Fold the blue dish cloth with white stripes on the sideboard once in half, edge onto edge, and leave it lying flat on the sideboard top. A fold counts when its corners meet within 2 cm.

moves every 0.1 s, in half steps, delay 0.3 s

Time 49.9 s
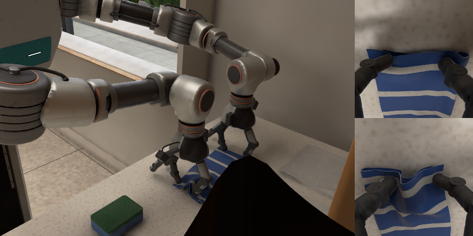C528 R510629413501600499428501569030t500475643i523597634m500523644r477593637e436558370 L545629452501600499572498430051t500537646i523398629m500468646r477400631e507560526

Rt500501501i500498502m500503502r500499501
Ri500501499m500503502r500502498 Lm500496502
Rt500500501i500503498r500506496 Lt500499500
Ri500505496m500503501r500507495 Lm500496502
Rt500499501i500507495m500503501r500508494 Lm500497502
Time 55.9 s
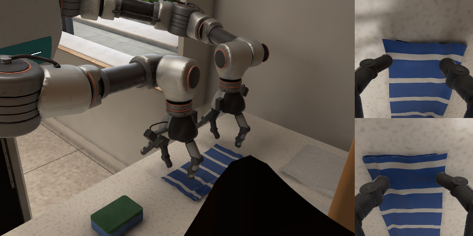C528 R502622420506600494428508569048t500465645i523603629m500531647r477603629e436553366 L537622458506600494572491431050t500537645i523398629m500469647r477400632e506557539

R495502504t500507498i500498502m500488497r500496504 Lt500495499i500501500m500505499
R500500500500500500500t500502500i500500499m500500499r500500501 Lt500498500i500499499m500497501
Rt500502500m500499500r500501499 Lt500498500m500502501
Rt500506501i500501499m500498502 Lt500494500m500504500
Rt500510500m500497501 Lt500490500m500505500
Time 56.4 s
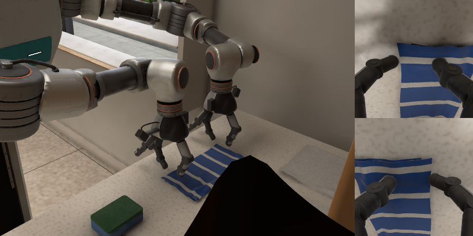C528 R500623422507599492429510569034t500472644i523601631m500523645r477601630e435554366 L535624461508599493572489431037t500529645i523398629m500474646r477401632e504558543

Rt500504500m500496500 Lt500495500m500505500
Rt500505500m500495500 Lt500495500m500505500
Rt500502499m500495498r500502498 Lt500498499m500503499r500497497
Rt500510497i500499500m500485495r500499500 Lt500490497i500504503m500513495r500499499
Rt500501500i500502498m500498500r500502498 Lt500499500i500500501m500501500r500497497
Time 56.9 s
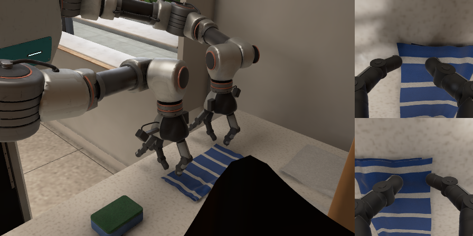C528 R500623422507599492429510569023t500479645i523600631m500519647r477600631e435554366 L535624461508599493572490431023t500522645i523397629m500481646r477401632e504558543

Rt500506498i500501499m500491497r500501499 Lt500494498i500502502m500509497r500498498
Rt500498502i500505496m500506503r500505496 Lt500502502i500498499m500496503r500496496
R500504500m500505502 L500504500t500498500i500500501m500503500r500496497
R500516500 L500518500t500502501i500499499m500495502r500497498
R500530500r500503497 L500530500r500496496
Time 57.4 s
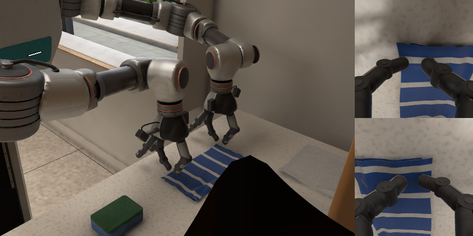C528 R500623422507599492429510569012t500483644i523600631m500513645r477599632e435554366 L535624461508599493572489431012t500517644i523398630m500487645r477402633e504558543

R500532500 L500530500t500502501i500498498m500496501
R500524500 L500524500r500496497
R501512497r500503497 L501514497
L505512496m500496502
R506508495 L509512491m500495503r500499499
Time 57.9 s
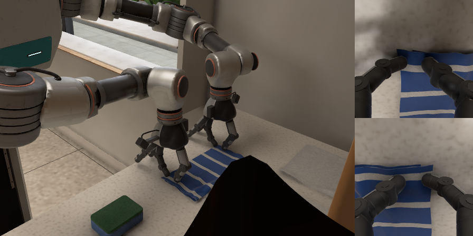C528 R500629422507599493428510569017t500481645i523603629m500516646r477600632e435558367 L535629461508599493572490431015t500519645i523399631m500486645r477401632e504560543

R509508491m500503502 L513512490m500495503
R509508491m500504502 L515512489m500495504
R509508491 L515512489m500494504
R507508492m500504502 L512512492m500494504
hold
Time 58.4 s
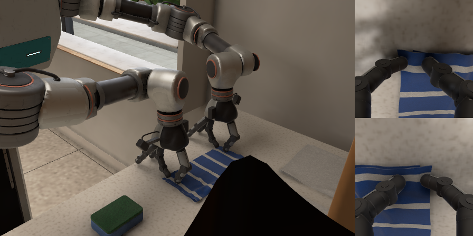C528 R500629421507599493429510569017t500481645i523603629m500515645r477600632e435558367 L536629459508599493572490431016t500518645i523399631m500485645r477397629e505560540

Lm500494503
Rm500504503
Rt500497500m500507503 Lt500503500m500491503
L504516500
Rm500508502 Lm500490503
R506510495501500502500t500496500m500511502 L506516499t500504500m500487503
R507510492t500499499m500510502 L507516497501500502500t500502500
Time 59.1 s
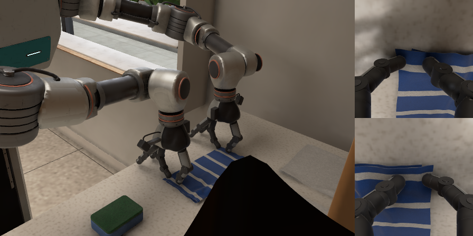C528 R501629421507599493429510569020t500479645i523603629m500517646r477600631e435558367 L537629458507599493572490431020t500520645i523399631m500483646r477398629e505560539

R506510493501500502500t500495500m500514502 L507514497t500505500m500483503
R506510495t500498500m500511502 L507514497t500502500m500485503
R506510495501500502500t500494500m500516502 L507516497503500501500t500506500m500481503
R506510495t500497500m500513502 L507516497t500503500m500484503
R506510495t500493500m500518502 L505516497t500507500m500480502
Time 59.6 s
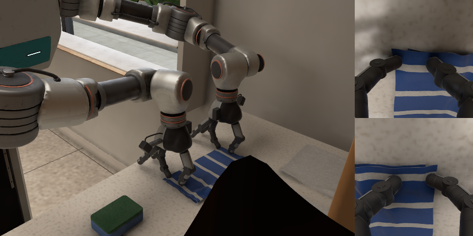C528 R502629420506600494428509569030t500475645i523603629m500523646r477600631e435558367 L538629457506600493572491431030t500525645i523399630m500477646r477398629e505560537

R506510495501500502500t500497500m500514502 L506516499500500500500t500503500m500483502
R505510496t500493500m500518501 L506516499t500507500m500478502
R505510496t500497500m500515502 L506516499501500502500t500503500m500481502
R505510496499500503500t500493500m500519501 L506516499t500507500m500477501
R505510497m500517501 L504516500t500505500m500477501
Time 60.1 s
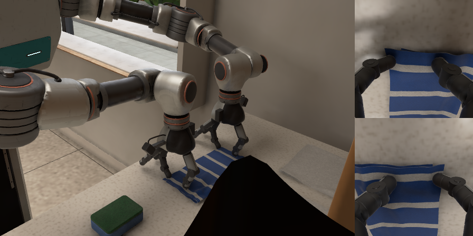C528 R503629418505600496428507569046t500468645i523603629m500533646r477600631e435558367 L540629455505600495572493431045t500532645i523399630m500469646r477398629e506560535

R504514498502500504500 L503518501503500501500m500478501
R502516499504500505500 L501520502504500505500
Rm500509501 L502520504m500483502
Rt500504500i500499501m500498501r500502498 Lt500497500i500499499m500499502
Rt500509498i500497503m500487499r500499500 Lt500493499i500501501m500510500r500504503
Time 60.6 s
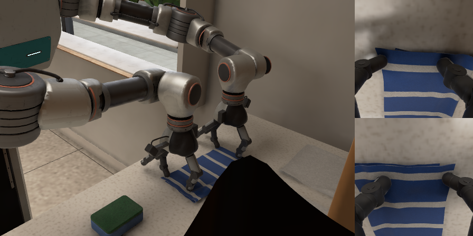C528 R504629418502600498428503570060t500463645i523603629m500541646r477600631e435558368 L541629455502600498572497430059t500537645i523399630m500460645r477398629e506561531

Rt500515497i500494505m500478497r500496503 Lt500490498i500505504m500517499r500506505
Rt500514497i500493506m500479497r500494504 Lt500490498i500507506m500516499r500506505
Rt500509499i500493505m500487499r500495504 L504518500t500493499i500507506m500511500r500506505
Rt500506500i500494505m500496501r500497502 Lt500495500i500506505m500504501r500506505
Rt500503501i500493505m500501502 Li500503502m500500502r500507505
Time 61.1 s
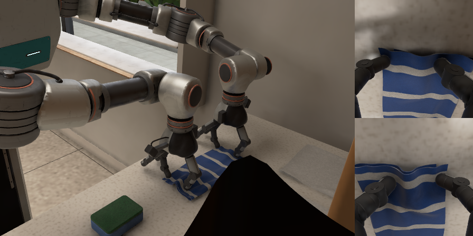C528 R504630418502600498428503570033t500474643i523598633m500524644r477593637e435559368 L540630455502600498572497431041t500530644i523403634m500471644r477402633e506561531

Ri500494504m500503502r500502499 Lt500498501i500500499m500498502r500504503
Rt500501501i500499500 Li500497497r500499499
Rt500501501i500502498m500504502r500503498 Li500499499m500497502
Rt500500501m500505502r500505496 Li500498499m500496502r500496497
R502506499t500503500i500504497m500501501r500507495 L503512501503500501500t500497500i500498499m500500501
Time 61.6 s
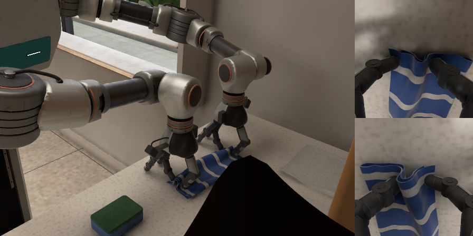C528 R504630418503600498428504570024t500478643i523589640m500520644r477592638e435559368 L540630455503600497572496430034t500527644i523408637m500475644r477409638e506561532

R502494499502500504500t500507499i500501499m500494499r500504497 L503500501504500503500t500495500i500503502m500504501r500502501
R506486495t500511497i500495503m500487496r500499500 L507494497i500505503r500504503
R515488489501500502500t500509498i500493504m500489497r500496503 L515494486i500505504m500502500r500506504
R514498487t500505500i500493504m500496500r500495504 L518498482t500497500i500505503m500501500
R509510491t500501501i500494504m500502502r500493504 L511508490i500502501r500501500
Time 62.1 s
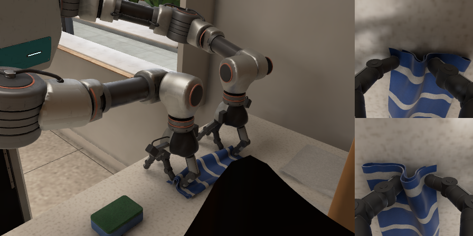C528 R505628417501600498428502570014t500484643i523592637m500516643r477595635e436558368 L541629455502600498572498430028t500523644i523408638m500477645r477408637e506560531

R503516496m500504503r500497502 L503514496t500499501i500497497m500499501r500498498
R500514500t500499501i500499501m500504502r500501499 L500514500r500495497
R500508500t500499501i500502499r500503498 L500514500t500501501i500495496m500498501r500495497
R504506498t500495502i500508495m500506502r500511492e504496503 L502516499t500504501i500494496m500496502r500494496
R506508495t500492502i500513491m500507503 L504516498t500507501i500491494m500495502r500492494
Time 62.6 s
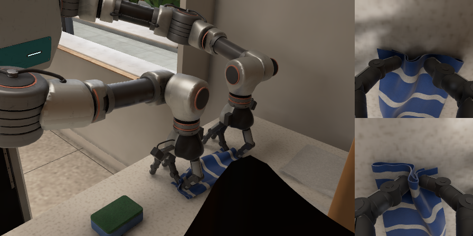C528 R507629415501600498428502570007t500488643i523584643m500513644r477587642e436558369 L544629452502600498572497430024t500521644i523409638m500478645r477409638e507560527

R506508495t500484502i500514490m500513503r500514488 L505516497t500512501i500491493m500491502r500491493
R506508495t500490502i500511491m500508503 L507516497501500502500t500509501m500494502
R508508494t500485501i500507494m500514502r500508493 L506516495t500514501m500488502
Rt500491501i500504497m500510502 Lt500510501i500496497m500491502
R507510497t500486500i500502499m500516502r500502498 L505516497t500514500i500496496m500486502
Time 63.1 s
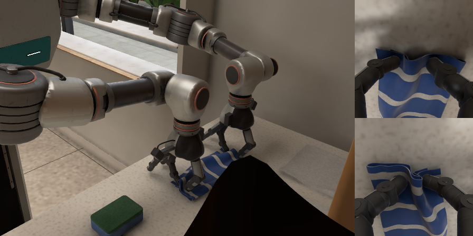C528 R507629414501600498428502570021t500479644i523598632m500518645r477597634e436558369 L544629452502600498572498430033t500526644i523400631m500475645r477399630e507561526

R506510495t500491500i500501499m500513502r500504496 L505516497t500510500i500497497m500488502
R506510495t500487500m500519502 L505516497t500513500m500483502
R507510497t500492500r500504496 L504516498m500484502
R505510497t500489499m500522501 L504514498t500511500m500481502
R505510497t500498500m500520501 L504514498t500509500m500479502
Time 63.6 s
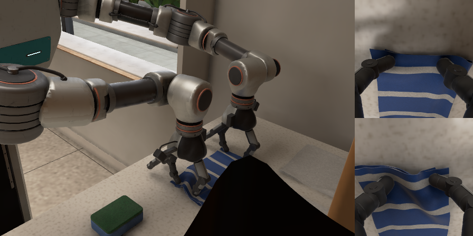C528 R509629413501600499428502570044t500465645i523602629m500527645r477599633e436558369 L545629451501600499572498430051t500538644i523397629m500469645r477399630e507561524

R505510497500500500500t500498500m500522500 Lt500507500m500478502
R504510498t500498500m500521500 L503516501t500506500m500478501
R504510498t500496500m500520500r500504496 L504516500m500480500
R505510497t500495500m500516500 L504516500t500501500m500481500
R507508497t500495500m500511500 L504516500t500498500m500489500
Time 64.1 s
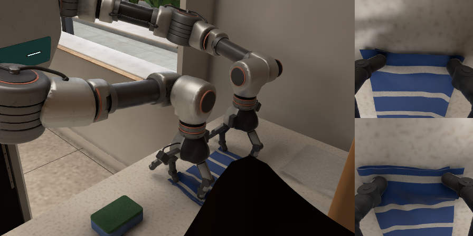C528 R510629412501600499428501570069t500459645i523602629m500546645r477598633e437558370 L546629450501600499572499430075t500550644i523397629m500456646r477399630e507560522

R505508497t500494500m500508500 Lt500491500i500502502m500511501r500500499
R504506498t500493501m500505501r500504496 L503512501t500485500i500505505m500527500r500503502
R502498499t500501501m500500501r500505496 L503504501t500498500i500499500m500505501r500498498
R504484498t500505500i500499502m500491501r500503497 L504488500i500499499m500506501r500496497
R504462498t500512499i500497503m500481500r500499500 L503464501t500495500i500501500m500512500r500497497
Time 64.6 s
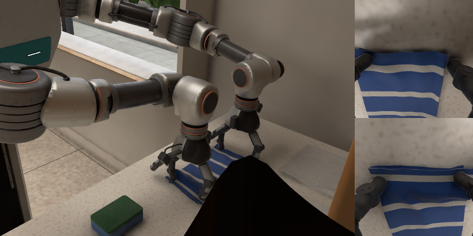C528 R511629411500600499428501570078t500458645i523602629m500554646r477598633e437558370 L547629449500600500572500430078t500544645i523399630m500449646r477401633e507561521

R500432500t500516497i500494505m500473498r500496503 L500434500t500486499i500505504m500524497r500502502
R498428501t500492500i500501499m500498500r500507494 L497428499t500502500i500498498m500499500r500499499
R498460501 L498460501i500494495r500497497
Rr500509492 L500492500i500491492m500486501
Rm500505500r500503497 Li500494495
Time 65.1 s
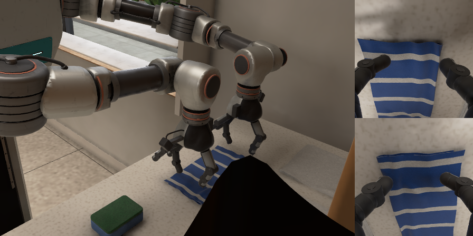C528 R511617411501600499428502570049t500467644i523599632m500534646r477594636e437551368 L547617449501600498572498430050t500537644i523405635m500469646r477401632e508555523

R502502499
hold
R498496501 L498496501
R497472504e501478497 L497472504
R496442506e498460492 L494442507
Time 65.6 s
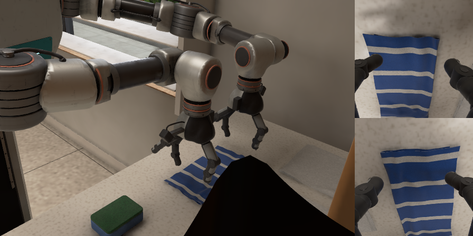C528 R511615411501600499428501570072t500454645i523603629m500544647r477602629e437551368 L547616449501600499572498430072t500546645i523397629m500456647r477398629e508554524

R493426508 L493426508
R490424507 L490424507
R493448503 L494450505
L498482501
R503500501 L502500499i500501500
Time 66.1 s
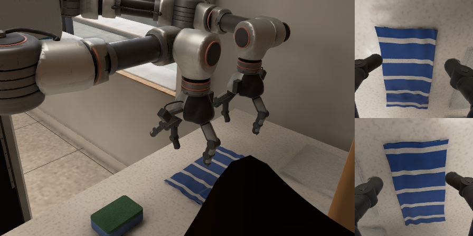C528 R510600413501600499428502570073t500454645i523603629m500545647r477603629e437542366 L545601451501600498572498430073t500546645i523397629m500455647r477398629e509548526

hold
hold
hold
Li500500501
hold
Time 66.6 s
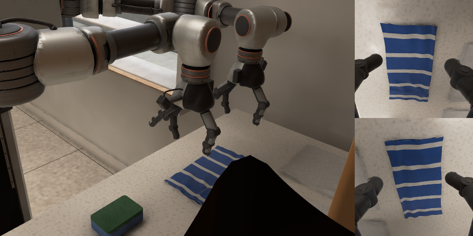C528 R509598413501600499428501570073t500454645i523603629m500545647r477603629e437540367 L545599451501600498572498430073t500546645i523398629m500455647r477398629e509547526

Li500500501
hold
hold
Li500499499
hold
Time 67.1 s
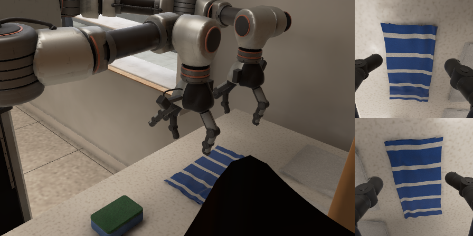C528 R509598413501600499428501570073t500454645i523603629m500545647r477603629e437540367 L545599451501600499572498430073t500546645i523398630m500455647r477398629e509547526

hold
Li500498498
hold
hold
hold
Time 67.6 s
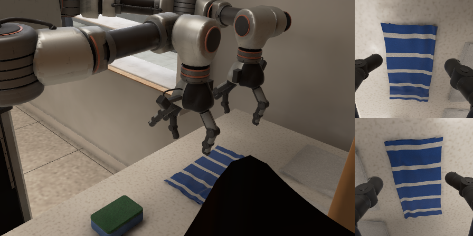C528 R509598413501600499428501570073t500454645i523603629m500545647r477603629e437540367 L545599451501600498572498430073t500546645i523399631m500455647r477398629e509547526

hold
hold
hold
hold
hold
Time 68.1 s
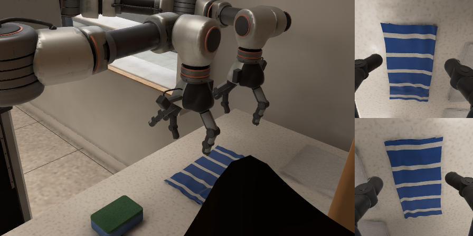C528 R509598413501600499428501570073t500454645i523603629m500545647r477603629e437540367 L545599451501600498572498430073t500546645i523399631m500455647r477398629e509547526

done
